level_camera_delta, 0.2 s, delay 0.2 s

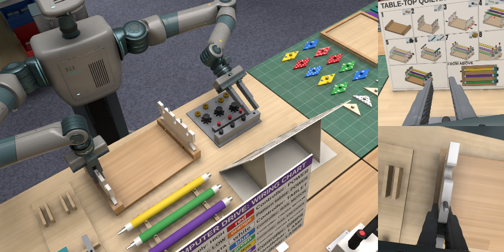R -373 961 598, -1 100 -1, 78 1 62, 12. L 186 910 848, 56 49 -67, -76 -1 -64, 32. Base. Camera 1902, -4 76 65, 100 6 0

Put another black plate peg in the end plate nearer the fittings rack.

R501500502501500498488 L476543530508492506500 B500500500
